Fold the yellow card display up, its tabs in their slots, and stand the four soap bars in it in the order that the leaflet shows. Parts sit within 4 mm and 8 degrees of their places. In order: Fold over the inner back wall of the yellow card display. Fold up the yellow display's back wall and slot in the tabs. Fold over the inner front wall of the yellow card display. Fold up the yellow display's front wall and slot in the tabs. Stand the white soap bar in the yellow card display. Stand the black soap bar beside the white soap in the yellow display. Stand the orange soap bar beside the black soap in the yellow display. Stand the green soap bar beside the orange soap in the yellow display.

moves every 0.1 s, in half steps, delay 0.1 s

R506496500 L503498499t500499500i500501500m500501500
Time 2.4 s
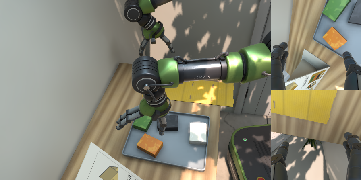C545 R499662462500600500400500498126t500425646i512574647m488574647e564575464 L482655354452588499588548502126t500575645i512426647m488426647e580592356

R501498492498504504500 L501498503501504503500t500491500i500509500m500509500
R491500479498508510500 L497498507503510508500t500488500i500512500m500512500
R478504458495518517500 L494498515506520516500t500489500i500511500m500511500
R464508437489528526500 L489498521510530524500t500489500i500511500m500511500
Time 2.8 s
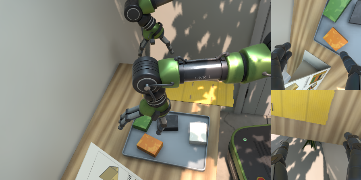C545 R498662460497600499400497501126t500425646i512574647m488574647e564576464 L481655355450587502587550499112t500565646i512436647m488436647e581593356

R456506419485536531500 L487496527509538530500t500489500i500511500m500511500
R454502409482542533500 L488492530509542534500t500489500i500511500m500511500
R460494405478544532500 L492488529507544535500t500489500i500511500m500511500
R465486403475544529500 L494484530506546537500t500489500i500511500m500511500
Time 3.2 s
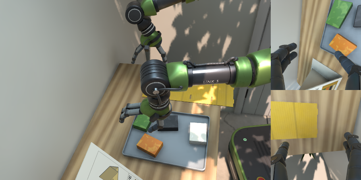C545 R489663445478597494405480525126t500425646i512574647m488574647e568581461 L478654360438576520574565483084t500551646i512450647m488450647e587598355

R474478402472544525500 L497480527502546538500t500489500i500511500m500511500
R481470401469544522500 L502478527499544539500t500489500i500511500m500511500
R492462401465544520500 L506476526497544538500t500489500i500512500m500512500
R500456402463544517500 L511474524496544540500t500488500i500512500m500512500
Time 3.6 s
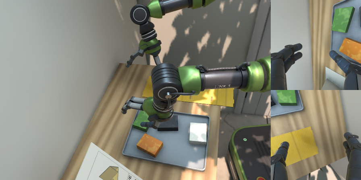C545 R484659429463592486418475551126t500425646i512574647m488574647e575589458 L478651365431562537552579467058t500538646i512463647m488463647e594603355

R511448402459542511500 L514472523494544541500t500499500i500501500m500501500
R521442405456540507500 L519470521492542540500t500490498i500508499m500508499
R527440414457534504500 L522468520487540540500t500495500i500505500m500505500
R531444426462528502500 L525466517485538541500t500490497i500508498m500508498
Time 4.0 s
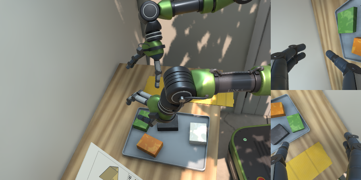C545 R485652414455586477431483571126t500425646i512574647m488574647e583595456 L480647368430549551528585456043t500530645i512470647m488470647e600606354

R526456448471520501500 L528468516483538541500t500480494i500516496m500516496
R518472468481512499500 L531468513481536540500t500495499i500504499m500504499
L528470512483532536500t500505502i500497501m500497501
L525476508486524529500
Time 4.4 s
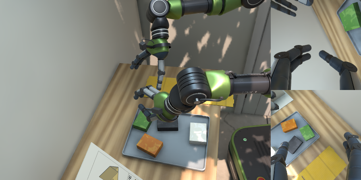C545 R489645406452582469440495580126t500425646i512574647m488574647e590601456 L484641371432538562495583444024t500520643i512479645m488479645e610611354

L517484505490516520500t500507502
Lt500503501i500498501m500498501
hold
R504498502
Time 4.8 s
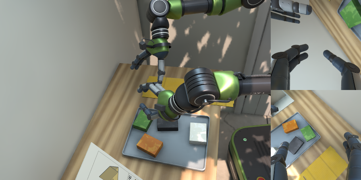C545 R489645405452582469440496580126t500425646i512574647m488574647e590601456 L486639372433536566484579441036t500527645i512474647m488474647e613612354

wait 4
R504496502 L504498502
L506496502
hold
hold
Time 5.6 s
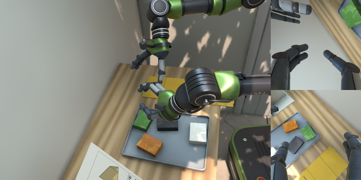C545 R489645406452582469440495580126t500425646i512574647m488574647e590601456 L487639372433535566484579441036t500527646i512474647m488474647e613612354

hold
hold
B500502498
B498508492
B497516483
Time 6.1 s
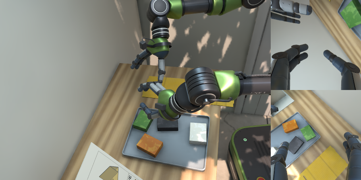C545 R489645406452582469441496580126t500425646i512574647m488574647e590601456 L487638372434536566484579441036t500527646i512474647m488474647e613612354

L503498497 B495524475
B494531468
B493539461
B492545454
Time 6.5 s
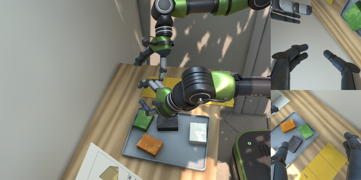C545 R492644409450582473448496585126t500425646i512574647m488574647e596601451 L486638376439536571479579443036t500527646i512474647m488474647e611612348

B491550448
B491555443
B491559439
B491562436
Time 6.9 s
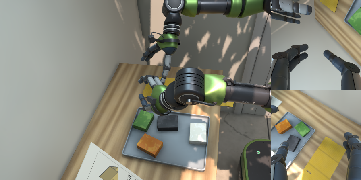C545 R497644414446582482462496592126t500425646i512574647m488574647e606601439 L486638382452535580470579447036t500527646i512474647m488474647e605612335

B490564433
B490566432
B490566432
B490565434
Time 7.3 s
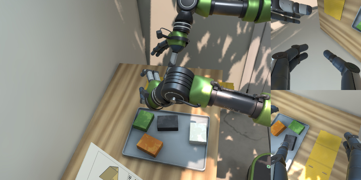C545 R504644419443582493482496598126t500425646i512574647m488574647e616601422 L487638390469535588460579454036t500527646i512474647m488474647e594612320

B490562436
B491559438
B491556442
B491551447
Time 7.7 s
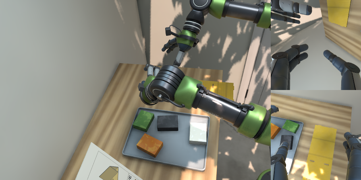C545 R512644423443582504501495600126t500425646i512574647m488574647e622601404 L490638397487535593452579463036t500527646i512474647m488474647e581612308

B492546452
B493540459
B494533466
B496525474
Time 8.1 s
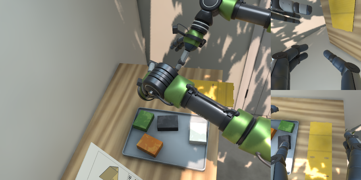C545 R518644424444582512515495599126t500425646i512574647m488574647e625601389 L492638402500535594447579470036t500527646i512474647m488474647e570612301

B497517482
B498509490
hold
hold
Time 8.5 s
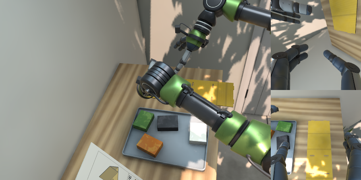C545 R520645425445582515520495598126t500425646i512574647m488574647e625601383 L493639404504535593446579472036t500527646i512474647m488474647e565612298

hold
hold
hold
hold
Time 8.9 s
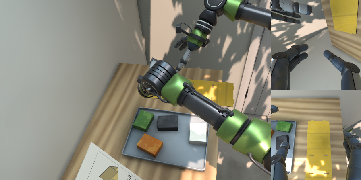C545 R520645425445582515520496598126t500425646i512574647m488574647e625601383 L494638404504535593446579472036t500527646i512474647m488474647e565612298

R501506498e497504503 L501506498e497506503
R503518499e497518503 L503518499e497518503
R504536500e497534503 L504534500e497536503
R504552500e497546503 L504552500e497546503
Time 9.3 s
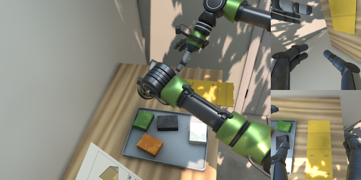C545 R520646425445582515520495598126t500425646i512574647m488574647e625602383 L494640404504535593446579472036t500527646i512474647m488474647e565613298

R503564499e497550503 L503562499e497552503
R503562499e497552503 L501562498e497552503
R501556498e497552503 L501556498e497552503
R503554499e497552503 L503554499e497554503
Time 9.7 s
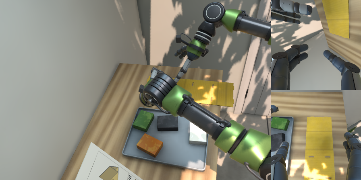C545 R520656425445582515519495598126t500425646i512574647m488574647e625610383 L494650404504535593446579472036t500527646i512474647m488474647e565621298

R503552499e497552503 L503552499e497554503
R503552499e497552503 L503552499e497554503
R503552499e497552503 L502552501e497554503
R503552499e497552503 L502552501e497554503
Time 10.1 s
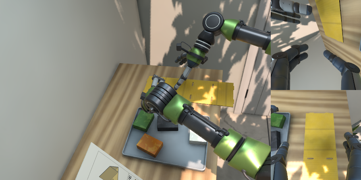C545 R520665425445582515520495598126t500425646i512574647m488574647e625619383 L494659404504535593446579472036t500527646i512474647m488474647e565630298

R503548499e497552503 L503548499e497554503
R503536499e497548503 L503536499e497550503
hold
hold
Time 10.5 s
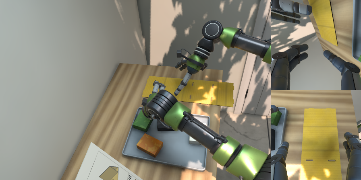C545 R520673425445582515520496598126t500425646i512574647m488574647e625628383 L494667404504535593446579472036t500527646i512474647m488474647e565639298

hold
hold
R501514503 L498508504
R501530507500502500500 L494520508
R502554512 L488536523500502500500
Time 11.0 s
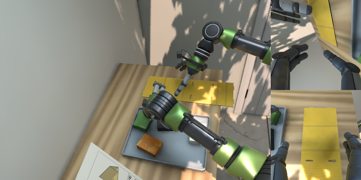C545 R520674425445582515520495598126t500425646i512574647m488574647e625630383 L494667404504535593446579472036t500527646i512474647m488474647e565641298

R501570513500504500500 L483548536500504500500
R502570512 L482552542
R501560507 L484548539
R503540503 L489532526499502502500
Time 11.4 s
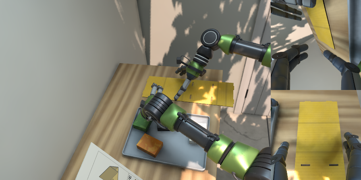C545 R520684427445582516521496598126t500425646i512574647m488574647e624629385 L491674409506535593445579473036t500527646i512474647m488474647e561638302

R503524499 L495518513
R503512499
hold
hold
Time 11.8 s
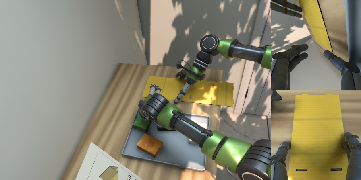C545 R520689428445582516521495598126t500425646i512574647m488574646e624628385 L490679413506536593444579474036t500527646i512474647m488474647e558637306

hold
Lt500501500
R503504499t500504500i500496500m500495500
Rt500512500i500488500m500488500 L503498499
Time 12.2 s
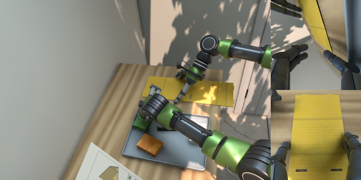C545 R520689428445582516521495598126t500425645i512574647m488574646e624628385 L490679413506536593444579473036t500527646i512474647m488474647e558636306

Rt500512500m500487500
Rt500513500i500490499m500486500
Rt500503502i500502500m500496502
Rt500505503i500501501m500494503
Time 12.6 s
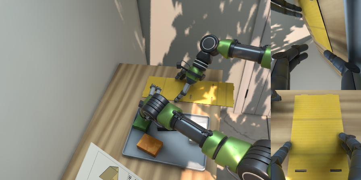C545 R520689428445582516521495598114t500434644i512560647m488569644e624628385 L490679413506536593444579474036t500527646i512474647m488474647e558637306

Rt500505504i500501502m500493504
Rt500507502i500497501m500492503
Rt500507502i500497501m500491503
Rt500508502i500497501
Rt500508502i500497501m500490503
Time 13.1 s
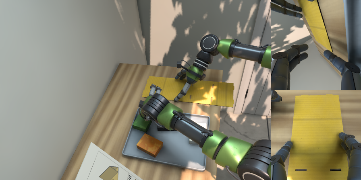C545 R520689428445582516521496598111t500436647i512560649m488568647e624628386 L490679413506536593444579474036t500527646i512474647m488474647e558637306

Rt500509502i500497501m500489503
Rt500510502i500497501m500488503 Lt500499500
R501502498t500510502i500497501m500487503
R501494498t500510502i500497500
R502482496t500510502i500497500m500486503 L503498499
R502466496t500510502i500497500m500486503 L505498498
